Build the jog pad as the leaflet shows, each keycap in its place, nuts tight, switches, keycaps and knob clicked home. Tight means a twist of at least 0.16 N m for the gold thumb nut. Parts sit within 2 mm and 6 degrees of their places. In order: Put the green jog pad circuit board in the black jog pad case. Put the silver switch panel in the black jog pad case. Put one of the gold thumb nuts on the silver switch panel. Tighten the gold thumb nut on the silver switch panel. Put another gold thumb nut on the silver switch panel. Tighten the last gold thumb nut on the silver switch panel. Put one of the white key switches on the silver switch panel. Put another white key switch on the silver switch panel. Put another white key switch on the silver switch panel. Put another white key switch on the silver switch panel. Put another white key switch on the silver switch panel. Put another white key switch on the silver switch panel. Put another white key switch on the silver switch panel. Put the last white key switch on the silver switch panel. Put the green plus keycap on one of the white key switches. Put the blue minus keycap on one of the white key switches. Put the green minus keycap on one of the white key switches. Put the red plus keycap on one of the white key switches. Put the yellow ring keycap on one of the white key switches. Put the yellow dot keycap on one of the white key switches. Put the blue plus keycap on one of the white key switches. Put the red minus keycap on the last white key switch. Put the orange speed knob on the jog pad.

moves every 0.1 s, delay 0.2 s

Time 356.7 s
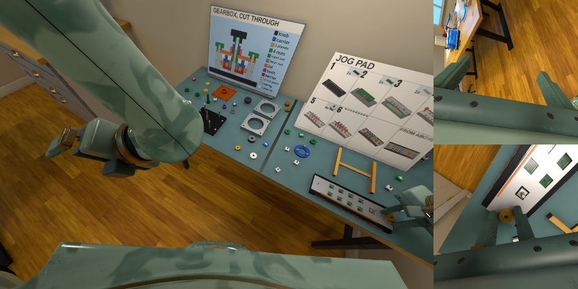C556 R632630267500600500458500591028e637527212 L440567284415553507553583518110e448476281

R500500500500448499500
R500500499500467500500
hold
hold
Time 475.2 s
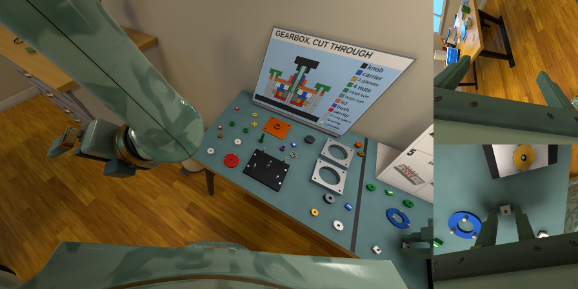C556 R636633249500600500445500417028e629541187 L440567285415553507553583518110e448477282

hold
hold
R500499500500500500472
hold
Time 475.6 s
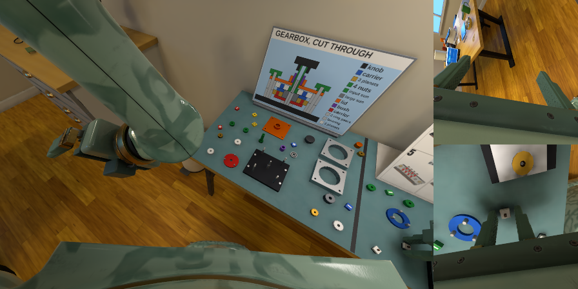C556 R637633248500600500445500417028e628540187 L440567285415553507553583518110e448477282

hold
hold
R500498500
R500489500e497500495
R501479498
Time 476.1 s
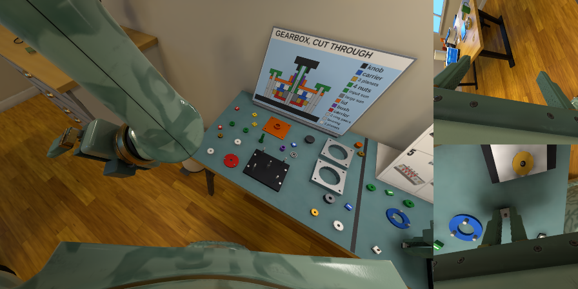C556 R637633248500600500445500417014e628540187 L440567285415553507553583518110e448477282

R509472491
R518472484
R528479475
R535488469e488493483
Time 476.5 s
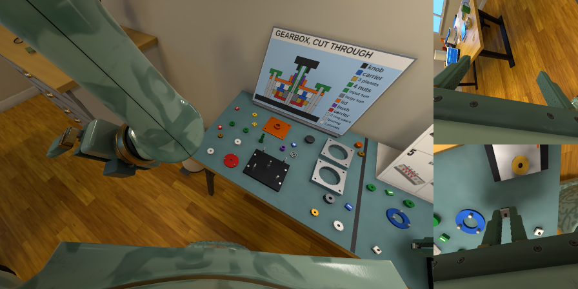C556 R638626247501600500445501417014e626538183 L440567285415553507553583518110e448477282

R538495467500500500500e490497487
R539498467e492498490
R538500467
R537502467500500499500
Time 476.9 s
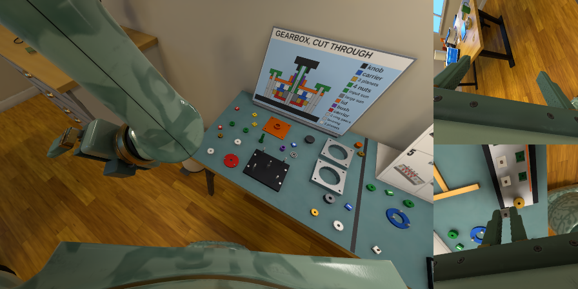C556 R652620235499600500445500417014e622535176 L440567285415553507553583518110e448477282

R533505471
R528508476
R515511488
R502512499
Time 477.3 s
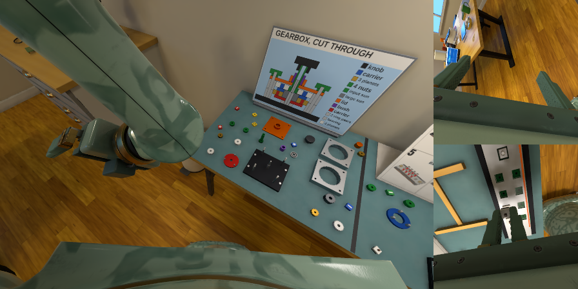C556 R667620221499600500445500417014e621535175 L440567285415553507553583518110e448476282

R496511504
R496509504e500509500
R498505502e499506499
hold
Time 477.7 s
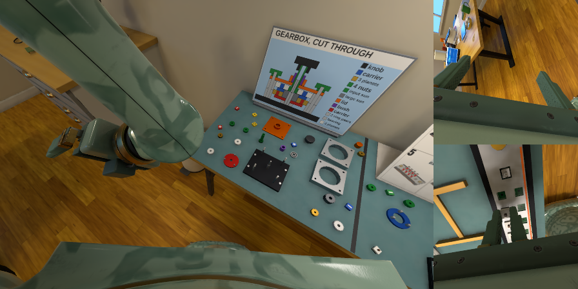C556 R670625219500600500445500417014e622537176 L440567285415553507553583518110e448477282

hold
hold
R499502501
R498505503
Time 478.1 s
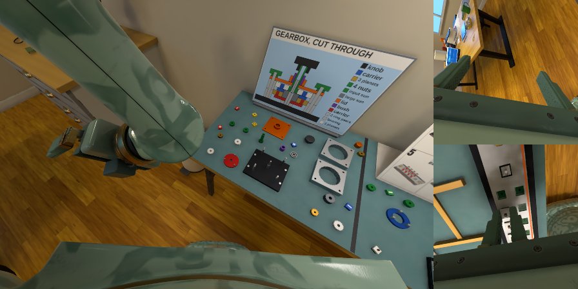C556 R670627220500600500445500417014e622539176 L440567285415553507553583518110e448477282

R498507503
R498506502
R499505501
R499504500
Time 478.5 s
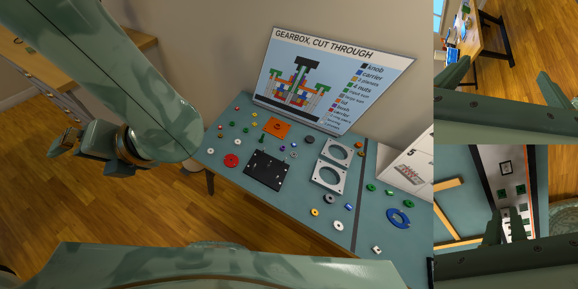C556 R669629220500600500445500417014e622539177 L440567285415553507553583518110e448477282

hold
hold
R499504500
R499507500
R499509500
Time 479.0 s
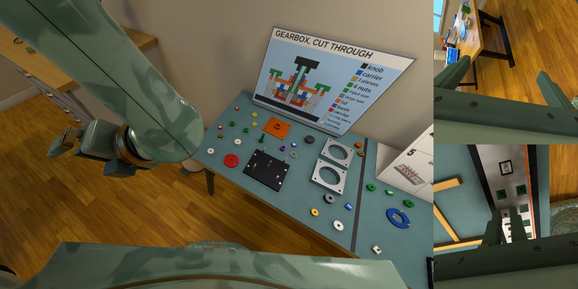C556 R669630221500600500445500417014e622540177 L440567285415553507553583518110e448477282

R499511500
hold
hold
R499505500
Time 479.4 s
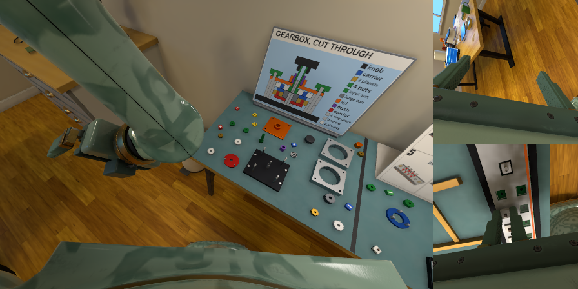C556 R670631221501600500445500417015e623540178 L440567285415553507553583518110e449477282

R499501500
R499498500
R499496500
hold
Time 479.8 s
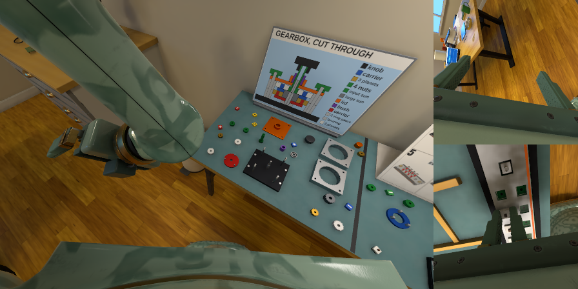C556 R669631220500600500445500417014e623540178 L440567285415553507553583518110e448477282

hold
R499495501500500500510
R499496501500500500506
R499498499
hold
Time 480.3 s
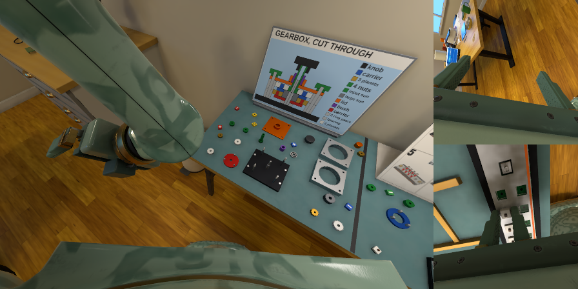C556 R669630221500600500445500417024e622540177 L440567285415553507553583518110e448477282

hold
hold
hold
hold
R500488500
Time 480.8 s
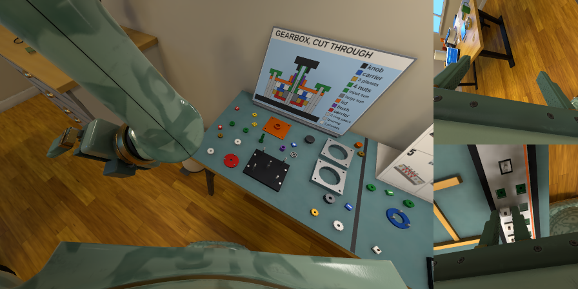C556 R669630221500600500445500417020e622539177 L440567285415553507553583518110e448477282

R500476502
R498475516e501491501
R497482532e509497512
R497490543e516500523
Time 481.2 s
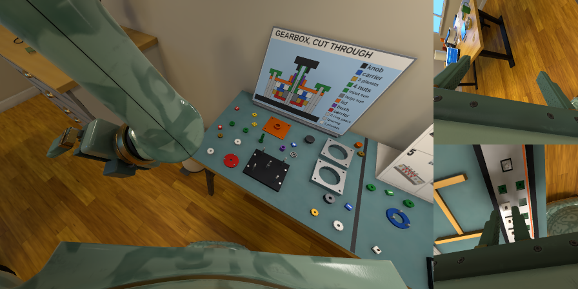C556 R669623222500600500445500417020e622537177 L440567285415553507553583518110e448477282

R496495548e518502528
R495497550e519504532
R495498550e517506532
R496499550
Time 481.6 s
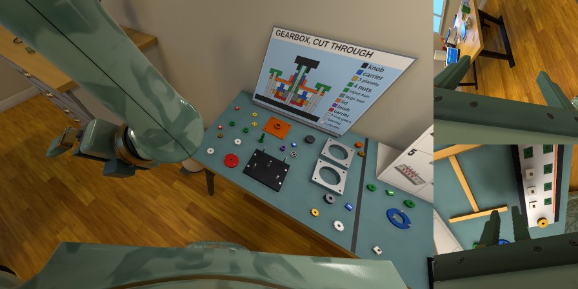C556 R667619240500600500445500417020e627536184 L440567284415553507553583518110e448476281

R496500549
R496499539500499501500
R497499527
R499499513
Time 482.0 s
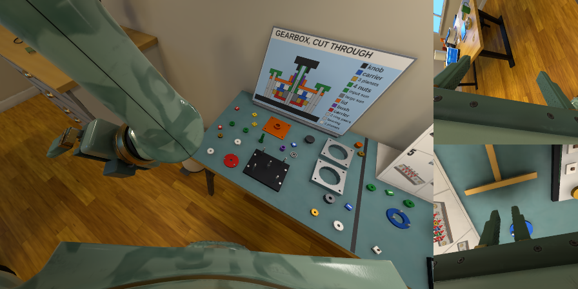C556 R666620261500600500445500417020e634538199 L440567285415553507553583518110e448477282

hold
hold
hold
B500499499
B501494497
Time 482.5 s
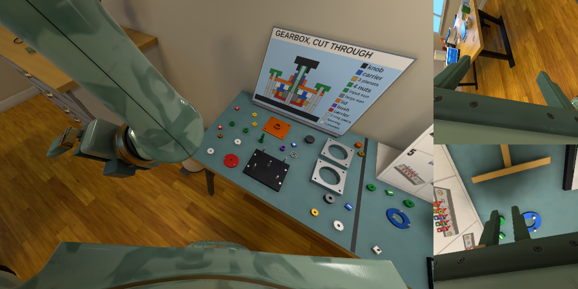C556 R665619266500600500445500416020e636538205 L440567285415553507553583518110e448477282

B501487494
R501501500 B502479490
B502472487
B502466484
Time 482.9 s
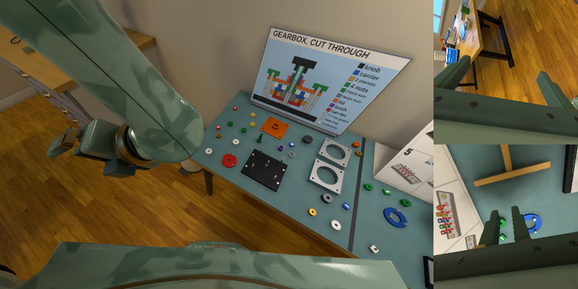C556 R666619266500600500445500416020e637538205 L440567285416553507553583518110e449477282

B502461482
B503457479
B503453477
B504450476
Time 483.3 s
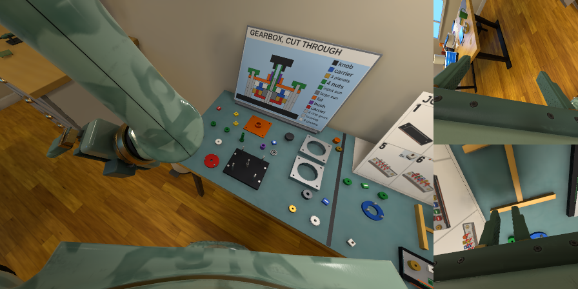C556 R665619266500600500445500416020e636538205 L440567285415553507553583518110e448477282

B504448476
B503446475
B503446475
B503448475
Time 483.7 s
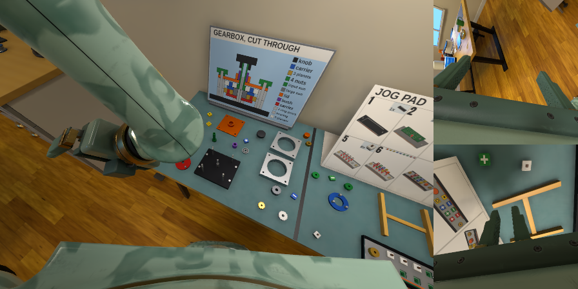C556 R665619266500600500445500416020e636538205 L440567285415553507553583518110e448477282

B503451476
B503454478
B503458481
B503463482
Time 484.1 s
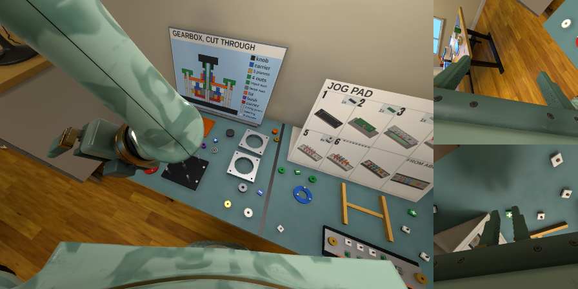C556 R665619266500600500445500416020e636538205 L440567285415553507553583518110e448477282

B502469485
B502475488
B502481491
B501489495
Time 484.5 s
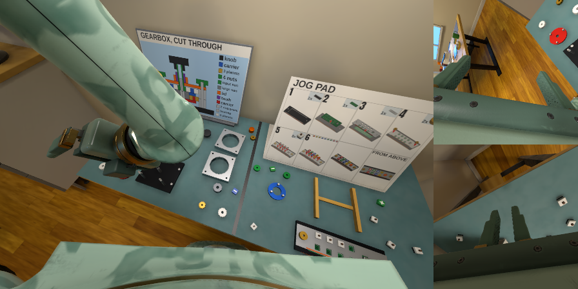C556 R665620266499600500445500416020e635538205 L439567285415553507553583518110e447477282

hold
hold
hold
hold
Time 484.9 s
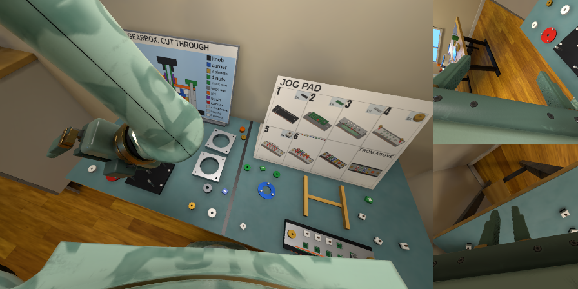C556 R665620266499600500445500416020e636538205 L440567285415553507553583518110e448477282

hold
hold
hold
R498499513500503500500
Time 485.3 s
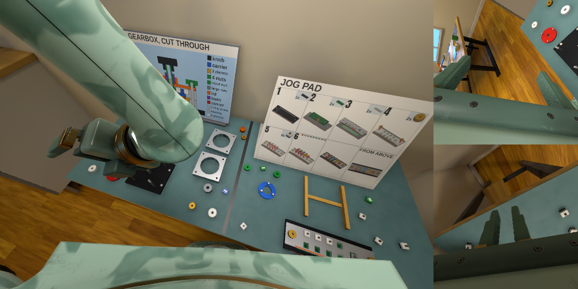C556 R665620266500600500445500416020e636538205 L440567285415553507553583518110e448477282

R496500528500506500500
R494500542500508500500
R492499549500510500500
R492499553500511500500
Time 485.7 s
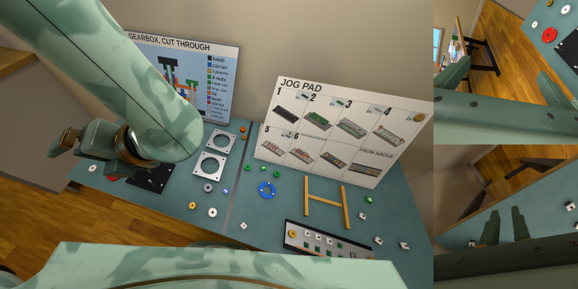C556 R665619272500600500442500419020e637538210 L440567285415553507553583518110e448477282

R492499554500511500500
R492500554500511500500
R492500552500511500500
R493502542500509500500
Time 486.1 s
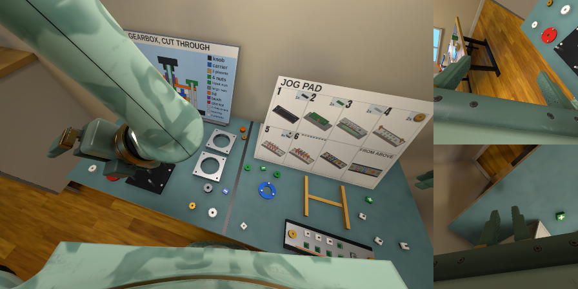C556 R662620293499600500430499429020e638538230 L440567285415553507553583518110e448477282

R496502528501506500500e493501531
R498501514
hold
R500500499500500499500
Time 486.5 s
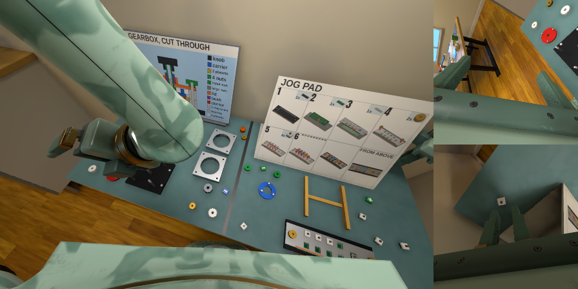C556 R659621311499600499421499438020e635540248 L440567285415553507553583518110e448477281

hold
hold
hold
hold
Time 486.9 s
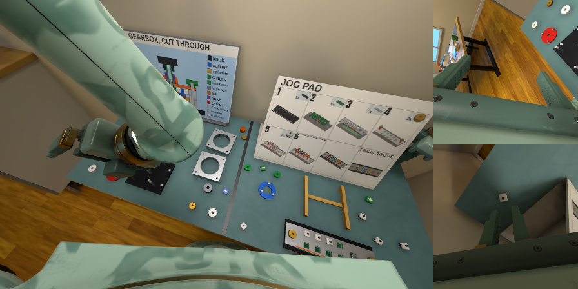C556 R659621312500600500421500439020e635539249 L440567285415553507553583518110e448477282

R501499499
hold
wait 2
R503509498500501500508
R505519496500502500500
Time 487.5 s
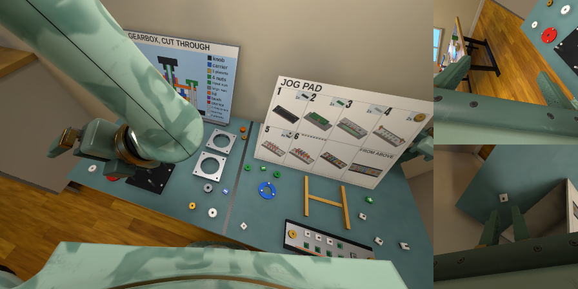C556 R659621312500600500421500439020e635539249 L440567285415553507553583518110e448477282

R504523497500502500500
R503523499
R501520499501501500500
R500515500
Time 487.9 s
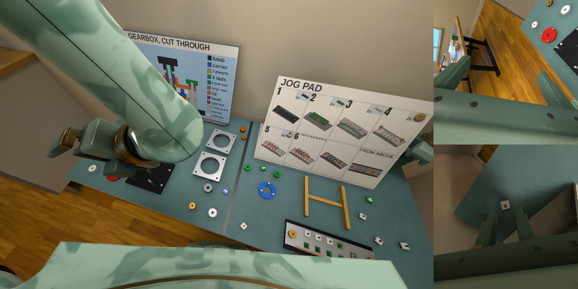C556 R660627311500600500420499440028e634542250 L440567285415553507553583518110e448477282

R500508500
hold
hold
hold
